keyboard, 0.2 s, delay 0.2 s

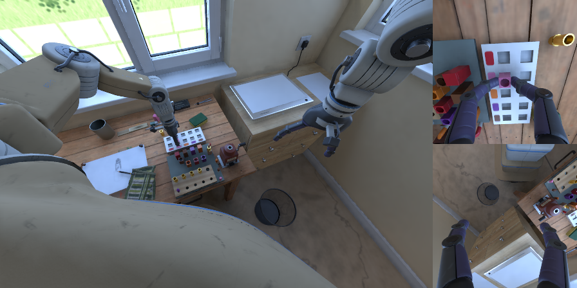R 255 365 228, 0 100 0, -93 0 37, 126, tips 0 -74 146, 0 74 147. L -205 621 415, 0 100 0, -36 0 93, 16, tips 0 16 146, 0 -16 146. Base. Camera 663, 0 84 54, 100 0 0

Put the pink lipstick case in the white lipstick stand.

L> z12 thumb 0 5 0 index 0 -5 0
